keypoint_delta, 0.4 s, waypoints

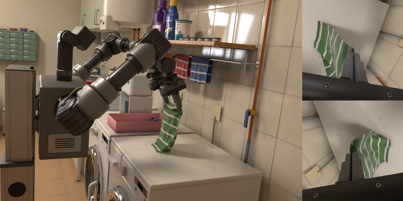R 156 267 1387, 39 91 16, -84 43 -34, 2. L 99 267 1536, 40 91 15, 84 -42 33, 2. Base. Camera 1375, 2 18 98, 100 -8 0

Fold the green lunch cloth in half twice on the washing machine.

R531479496516489508526488512 L530479500524484507518493506 B500500499
